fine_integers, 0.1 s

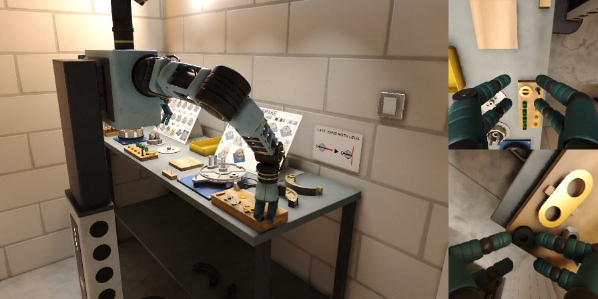R 300 -419 30, 0 0 -100, 78 63 0, 24, tips 19 -20 109, 19 20 109, -19 20 109, -19 -20 109. L 303 334 200, -1 0 -100, -100 -3 1, 32, tips 19 24 131, 19 -24 131, -19 -24 131, -19 23 131. Base. Camera -319 -1090 527, 55 79 -29, 82 -57 0
29972,-41894,2994,-13467,-28352,61,2412,1859,-1986,10881,1857,2045,10941,-1857,2033,10928,-1857,-2008,10897,30309,33408,20027,22484,-21929,-99,3168,1889,2381,13118,1857,-2408,13140,-1857,-2356,13073,-1857,2342,13103,0,0,0

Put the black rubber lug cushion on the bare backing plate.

29970,-41887,3029,-13466,-28348,48,2210,1859,-1735,10885,1857,1815,10953,-1857,1801,10939,-1857,-1754,10902,30296,33411,20028,22486,-21931,-94,3173,1844,2435,13110,1857,-2398,13145,-1857,-2422,13081,-1857,2393,13105,18,2,0
